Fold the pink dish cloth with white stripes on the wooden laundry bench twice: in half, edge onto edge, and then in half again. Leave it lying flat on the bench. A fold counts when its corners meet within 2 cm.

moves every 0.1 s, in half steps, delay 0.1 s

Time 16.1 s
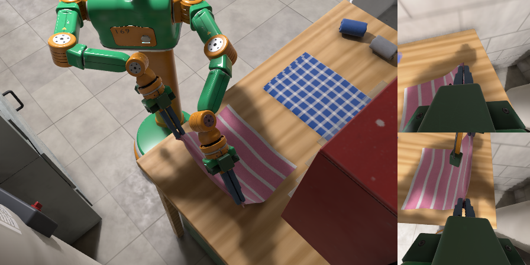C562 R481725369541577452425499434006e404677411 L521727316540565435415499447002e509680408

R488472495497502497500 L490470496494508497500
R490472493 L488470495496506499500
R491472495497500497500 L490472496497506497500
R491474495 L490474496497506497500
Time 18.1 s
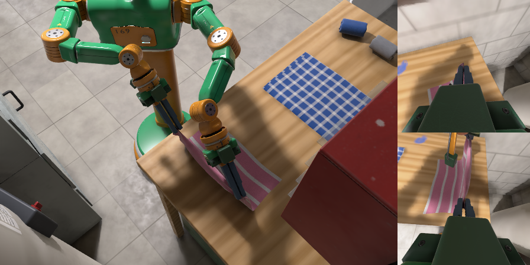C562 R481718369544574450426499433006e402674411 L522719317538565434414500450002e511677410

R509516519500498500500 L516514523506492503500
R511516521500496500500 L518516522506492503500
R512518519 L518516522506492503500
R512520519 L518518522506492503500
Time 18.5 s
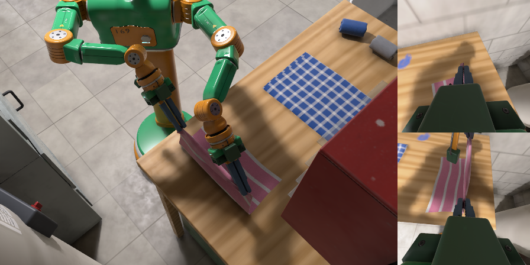C562 R484722372545575451427499432006e404676411 L526722321540568439416500445002e514677411

R514520521500498500500 L518518525506492503500
R515520522500496500500 L518518525504494504500
R516518523501494501500 L518518525504494504500
R518518522 L518520525504494504500
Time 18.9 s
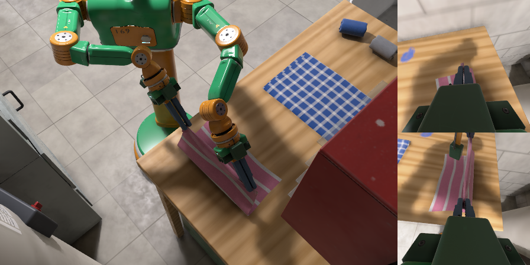C562 R488726376546575452428499430006e407677411 L531727326541571443419500441002e517678413

R518518519501496501500 L518520525506494503500
R518518519501496499500 L518520525506494503500
R515518519501494499500 L517520526504494504500
R515518519500494500500 L515520525503494503500
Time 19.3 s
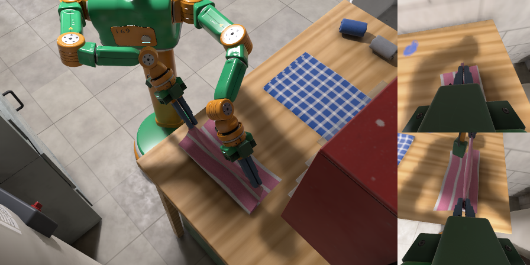C562 R492730379547575454431499428006e410680411 L535731330542574447422500438002e520679415

R515520519 L515520525504496501500
R515522519501496501500 L515522522504496501500
R513522518 L515524522503496503500
R511520515500496500500 L513526518
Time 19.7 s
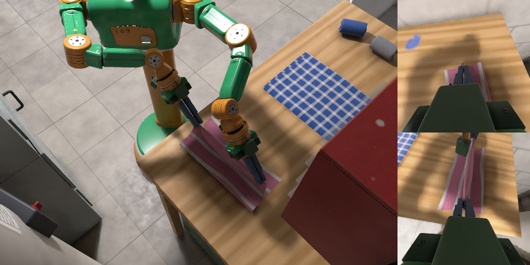C562 R495734383547576456433499426006e414682412 L538736334542576450423500436002e523680417

R509520517500496500500 L512524517501498501500
R508522518 L511522515501498501500
R506522517501496501500 L509522517501498501500
R506524514 L508522515501498501500
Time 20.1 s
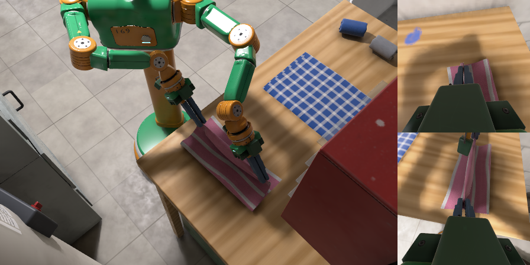C562 R498739386548576457434499425006e416684412 L541742337542577451424500435002e525682418

R506524514 L506520514501498501500
R505522513500498500500 L508520512501498501500
R505518510 L506518511501498501500
R503516508500498500500 L503516508
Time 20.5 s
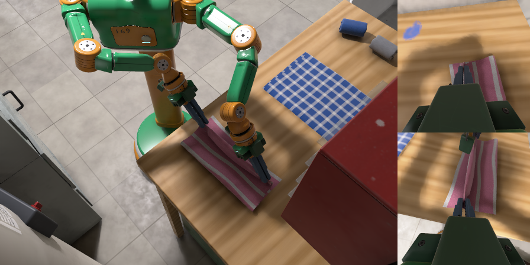C562 R499744388549577458436499424006e418687412 L543746339542578453425500434002e526684419

R500510506500498500500 L500510506
hold
hold
hold
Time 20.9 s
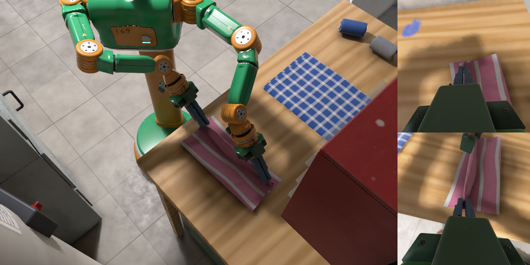C562 R500745388549577459436499423006e418688413 L544748339542578453425500433002e526684419

hold
hold
hold
L499498501
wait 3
R496492502 L496490502
R493486499 L493480499499500499500
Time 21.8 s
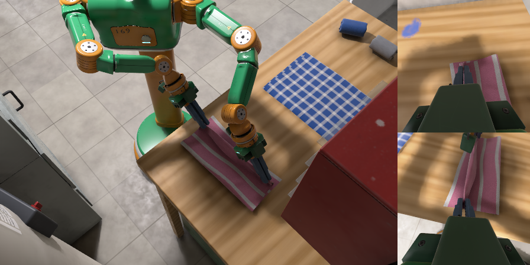C562 R500745388549577459436499423006e418688413 L544747339542578453425500433002e526684419

R491480498500502500500 L490474496499502499500
R491478498 L488474495497502497500
R493474496 L487472493497502497500
R493474493 L486472492497502497500
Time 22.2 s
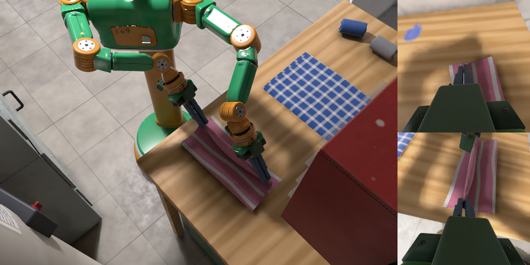C562 R498741387548577458435499424006e416685412 L542742338542577452425500434002e526682419

R490476491500502500500 L484474488499504499500
R485480489 L480476484497504497500
R481482488499504499500 L474478478
R478484485499504499500 L469480474
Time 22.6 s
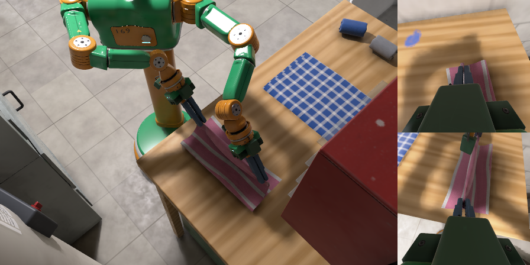C562 R497736384548577458435499424006e414682412 L539737334542575450423500436002e523681416

R477486484500504500500 L468484476499502499500
R480488487 L471488479
R487494493 L482494487
R494500500 L493500496
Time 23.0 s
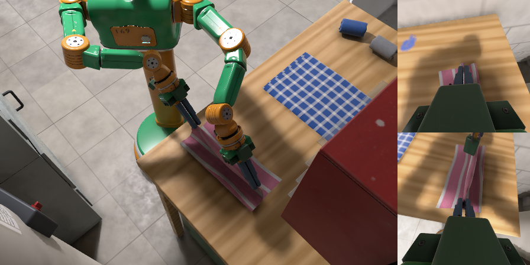C562 R492734381547577457433500426006e411681411 L533734329542575449423500437002e517681412

R500506506 L499506504499498501500
R503510508 L502512510
R503516511500498500500 L503516511500498500500
R505520513500496500500 L506520514501496501500
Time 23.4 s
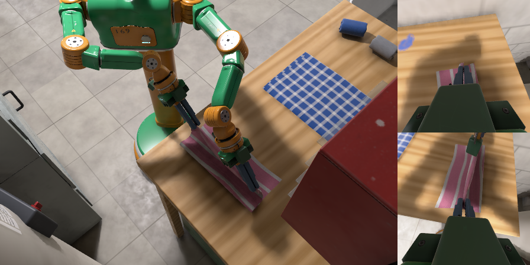C562 R493735382547577457433499426006e412682411 L533736329542575449423500436002e517682412

R506522514500496500500 L509524517
R509524514500496500500 L512528517501498501500
R512526514 L515528516501498501500
R511526515500498500500 L518526519501496501500
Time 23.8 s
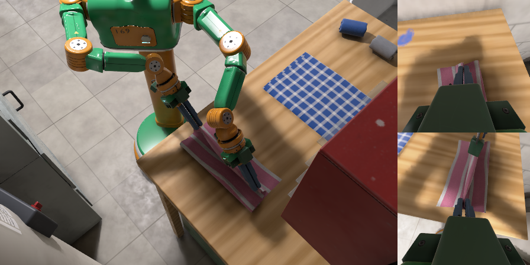C562 R495740384548577458435499424006e414685411 L536742331542576451424500435002e519684413

R512522517 L516526521
R511520518500498500500 L515522519503498500500
R506512511 L508514512
L502504507
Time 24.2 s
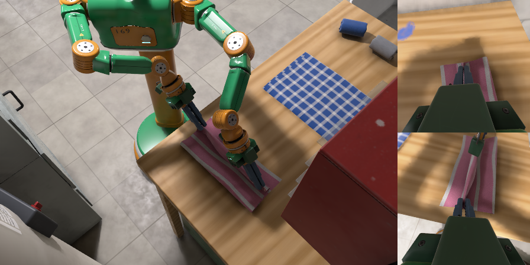C562 R498745386548577458436499423006e417688412 L539747334543577452425500433002e522686415

R497500503
hold
R497498503 L497496503
R494492500 L494488500499500499500
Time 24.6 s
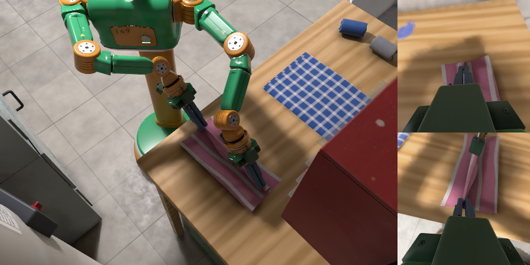C562 R498745387549577459436499423006e417688412 L539748335543577453426500433002e522686415

R490484496500502500500 L489478498497502497500
R484478494 L484472494
R483476492499502499500 L484470491497504500500
R481476488499504499500 L484468488496504499500
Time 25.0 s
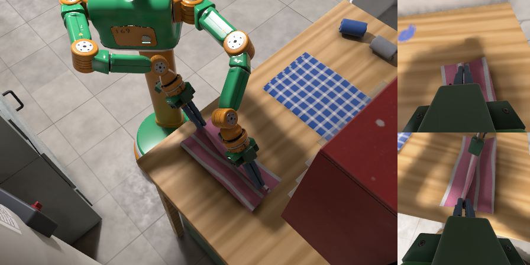C562 R496742385548577458435499424006e414685411 L537743333543576451425500434002e521684414

R482474487 L484468488497504497500
R482472484500504500500 L482468487497504497500
R481472482 L482468484497504497500
R479472481500504500500 L480468484497506497500
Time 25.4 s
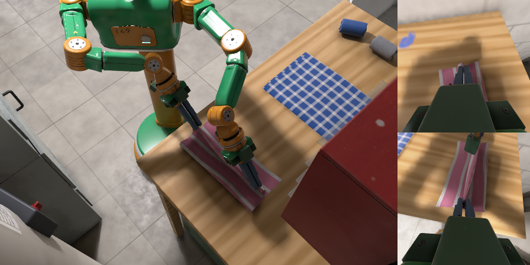C562 R493737382547577457433499425006e411682411 L534737330542575449423500436002e518682413

R477472481 L477470484496506496500
R472472480499504501500 L474472481493508496500
R469472477 L472474477493508496500
R468472473500504500500 L471474473493510496500
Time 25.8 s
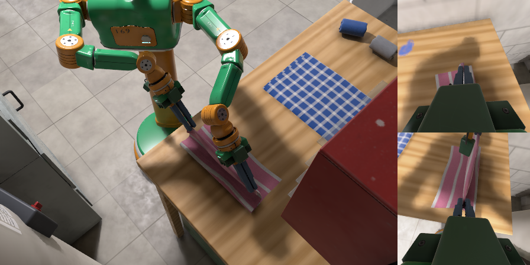C562 R488731377546577456432499427006e407679411 L529731325541572444420500440002e515680411

R469472469500504500500 L469472472493510496500
R472474471499506499500 L471474473493510496500
R476476475 L472480477493510496500
R482484484500504500500 L480488487493510496500
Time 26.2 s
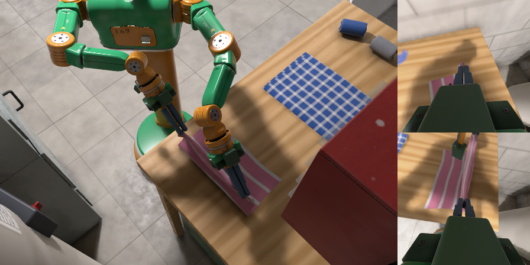C562 R482725370545577455430499429006e402677410 L524726319539569439416500446002e510680409

R491494492 L488494495496508496500
R502506504 L500506506499502499500
R508516512 L508518515501496501500
R512524519499498499500 L512526522503494503500
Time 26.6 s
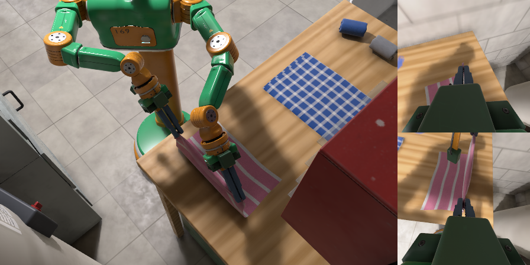C562 R481725369544577454429499430006e403677410 L522726317538566436414500449002e511680409

R515526522 L514528524504494501500
R515528525500496500500 L514528524506494503500
R517528526 L516528523506492503500
R518528525500496500500 L518528525504492504500
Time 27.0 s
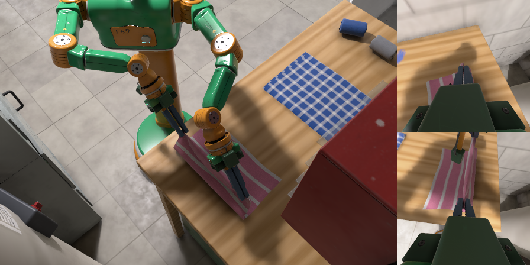C562 R485731373545577455430499429006e406680410 L526732321540569440417500445002e514682410

R518528525 L518530525504492504500
R519526526500496500500 L518526525506492503500
R518524525 L517522523506492503500
R516520523500496500500 L516522523504494504500
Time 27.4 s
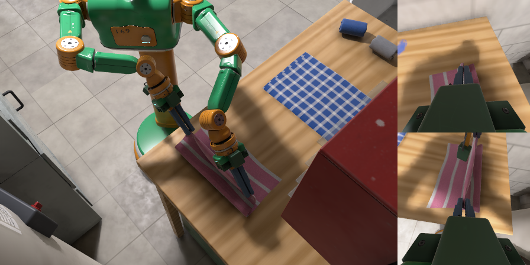C562 R490736378546577455432499427006e410683410 L530738326541572444420500440002e516683411

R515518522 L515522522503494503500
R515518519500496500500 L514520521
R515518519 L514518521504496501500
R512516517500496500500 L512516519504496501500
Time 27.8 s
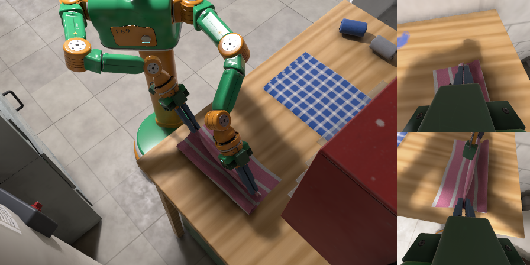C562 R493741381547577456433499426006e413685411 L533743329542574447422500438002e519685413

R509512517 L512512517503494503500
R509512517 L509512514
R509510517501498499500 L509510514501496501500
R511508515501496499500 L509508514
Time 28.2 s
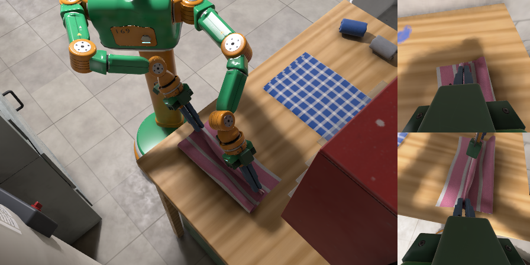C562 R496744384548577457434499425006e415687412 L536746332542575450424500435002e520686414

R509508514 L509508514501496501500
R508506512500498500500 L506508511e499500499
R506504511 L505504510501498501500e499498499
R502502507500498500500 L500500508e500500500
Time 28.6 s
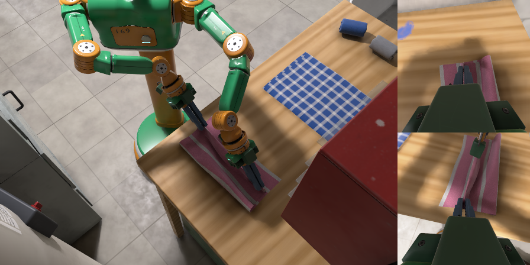C562 R498745387549577458436499423006e417688412 L539748334543576452425500434002e521685414

L499500507e500504500
Le497502497
hold
hold
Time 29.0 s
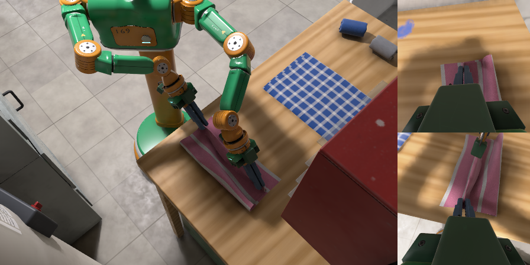C562 R499745387549577459436499423006e417688412 L539748334543577452425500433002e521685415

R500502506 L503500508
R502504510 L509500511
R503504511499498499500 L510500512
R505502510500496500500 L507500510
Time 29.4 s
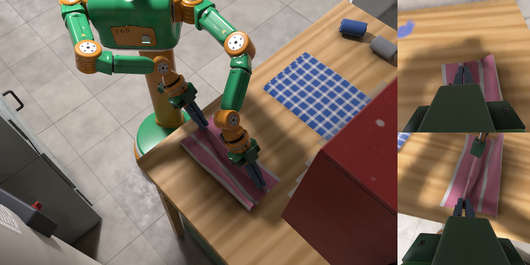C562 R499746388549577459436499423006e418688412 L540748335543577452425500433002e523685416

R502500507 L503500508
R500498506500498500514 L502500507500500500514
R500498506499498499506 L502500507500500500508
R500500506499496499504 L502498507500500500510
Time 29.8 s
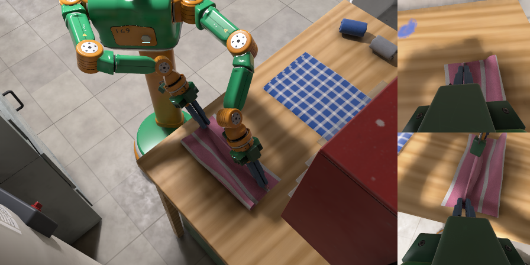C562 R500746389550577460438499422020e418688413 L541749336543577452425500433014e524685417

R502500507497496497500 L503498508
R503500508497496497512 L506498511500500500514
R507498510499496499500 L509500511
R509498511499494499510 L509500511500500500510
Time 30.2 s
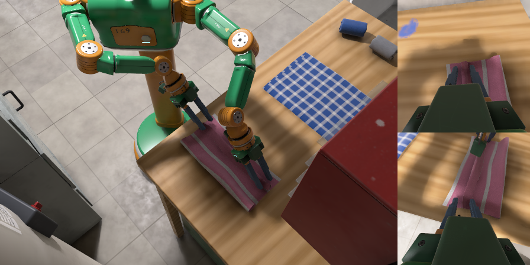C562 R501746390552576460440499420030e418689413 L543749338542577452425500433030e525685418

R509498511 L506500511
R506500511500496497500 L505498510
R503500508500496497500 L502498507
hold
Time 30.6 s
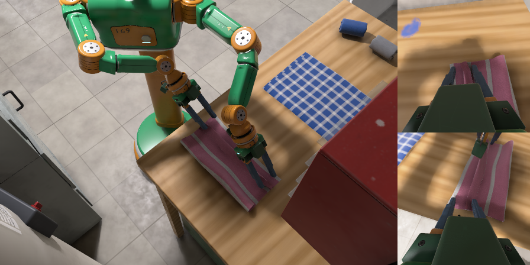C562 R504746392554575462443499418040e419689413 L545749339542577452425500433040e527685419

hold
R500500506499498499500 L503498508
R503500508499496499500 L508498512
R506500511499494499500 L511498515
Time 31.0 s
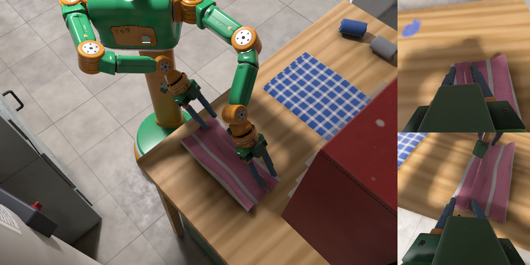C562 R504746392555574462444499417040e419689413 L545749340542577452425500433040e528685420

R508500512499494499500 L509498514
R508500512499494499500 L509498514
R506500511498494496500 L509498511
R505500510498492496500 L509498511
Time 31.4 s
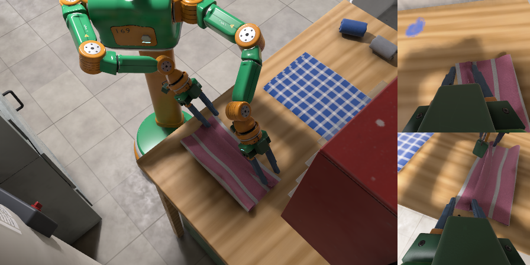C562 R506746394557573464448499415040e419690413 L548749342542577452425500433040e530685422

R506500511 L509498511
R505498513499494499500 L509496514
R506498514499492499500 L508496515
R505498513499492499500 L508498515
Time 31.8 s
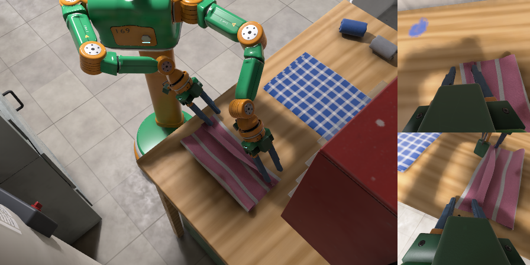C562 R508746396560572466452499412040e419690413 L550748344542577452425500434040e532685424

R505498510500494497500 L509500514
R502498507 L505500510e506510505
hold
hold
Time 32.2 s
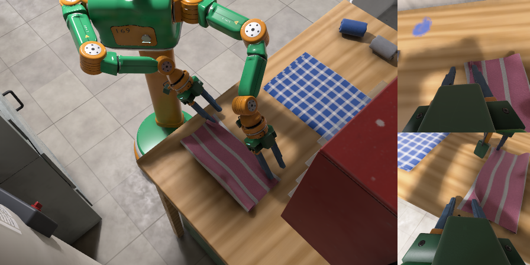C562 R509746397562571468455499411040e419690413 L552748346542577452425500434040e533686426

hold
R499500504499500499497 L500498506
R500500506499498499494 L505498510
R500500508 L506498511
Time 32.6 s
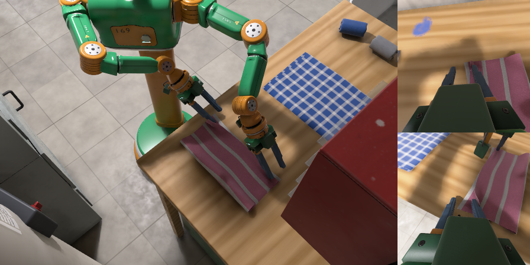C562 R509746397563571468455499411034e419691413 L552748346542577452425500433040e534686427

R502500510500498500497 L506498511499500499497
R502500510 L507498510
R499498510499498499495 L507496510
R498496511 L506496511
